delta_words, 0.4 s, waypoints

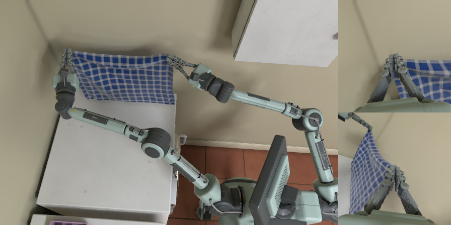R 39 835 672, -77 7 63, 54 -46 70, 2. L -363 836 693, -12 -4 99, 99 0 12, 2. Camera 2070, 3 88 47, 100 -3 0

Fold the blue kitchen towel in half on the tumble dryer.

R left 4 down 25 near 31 tipnear 1 ccw 1 tipright 2 close 2 L left 4 down 25 near 31 tipnear 3 cw 1 close 1
